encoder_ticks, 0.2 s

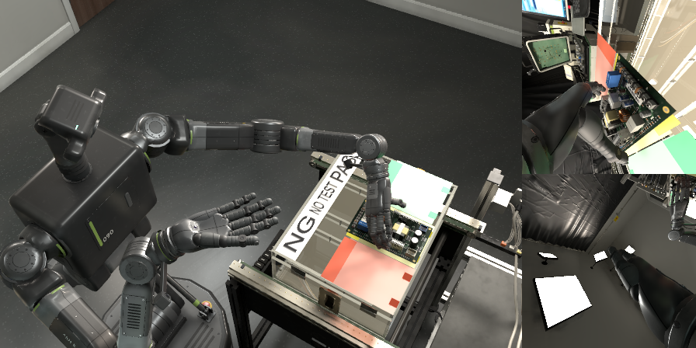R joints 67 10 -28 121 -154 49 31, 451 5 1458, 31 34 89, 60 66 -46, 29, tips 55 104 74, 27 143 97, 5 153 102, -18 145 97, -40 123 85. L joints 61 46 -30 54 93 -72 -117, 650 415 995, 71 4 -71, 0 100 5, 96, tips 15 25 116, 21 -118 117, 4 -118 118, -12 -118 115, -27 -112 96. Torso joints 311. Camera 804 -393 2221, -36 50 -79, 85 53 -4
2811,2167,1725,3427,293,2611,2406,29,55,104,74,27,143,97,5,153,102,-18,145,97,-40,123,85,2746,2569,1707,2663,3106,1231,722,96,15,25,116,21,-118,117,4,-118,118,-12,-118,115,-27,-112,96,311

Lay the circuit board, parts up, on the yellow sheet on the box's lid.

2811,2167,1725,3428,293,2611,2406,29,55,104,74,27,143,97,5,153,102,-18,145,97,-40,123,84,2746,2574,1708,2672,3106,1228,730,96,15,25,116,21,-118,117,4,-118,119,-12,-118,114,-28,-115,93,311
